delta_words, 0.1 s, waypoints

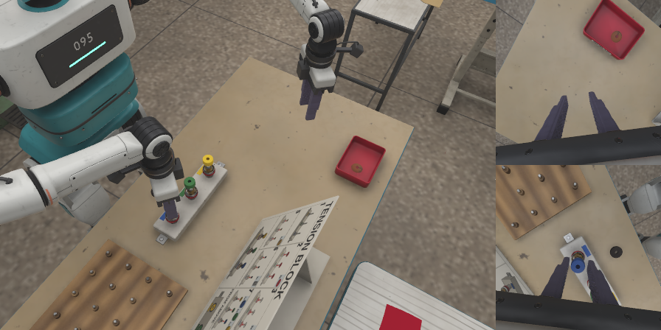R -157 828 444, 0 100 0, -35 0 94, 37. L 187 786 725, 0 100 0, 21 0 -98, 44. Base. Camera 915, 3 83 56, 100 -3 0

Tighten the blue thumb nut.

R near 1 close 22 L right 0 B499500500
